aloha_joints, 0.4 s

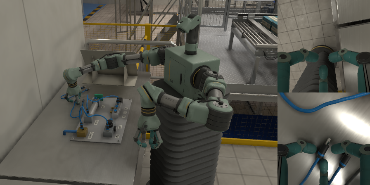R joints 73 45 -79 50 102 -106 -120, 570 -514 5, -9 -23 -97, -93 36 0, 32, tips 0 -24 133, 21 12 133, -20 12 132. L joints 102 59 -94 120 136 -124 -87, 424 327 188, 3 17 -99, 98 -18 0, 23, tips 0 19 132, 17 -10 133, -16 -10 133. Torso joints 437. Base. Camera 840 1136 912, -37 -81 -46, -91 41 0
[1.784, 1.032, -1.638, 2.087, 2.368, -2.171, -1.521, 0.16, 0.000, 0.019, 0.132, 0.017, -0.010, 0.133, -0.016, -0.010, 0.133, 1.267, 0.778, -1.375, 0.866, 1.779, -1.843, -2.089, 0.22, 0.000, -0.024, 0.133, 0.021, 0.012, 0.133, -0.020, 0.012, 0.132, 0.437, 0.000, 0.000, 0.000]

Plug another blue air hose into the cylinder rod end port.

[1.784, 1.031, -1.638, 2.085, 2.368, -2.171, -1.521, 0.16, 0.000, 0.020, 0.132, 0.017, -0.010, 0.133, -0.016, -0.010, 0.132, 1.263, 0.774, -1.374, 0.855, 1.772, -1.834, -2.098, 0.18, 0.000, -0.019, 0.133, 0.017, 0.010, 0.133, -0.017, 0.010, 0.133, 0.437, 0.000, 0.000, 0.000]
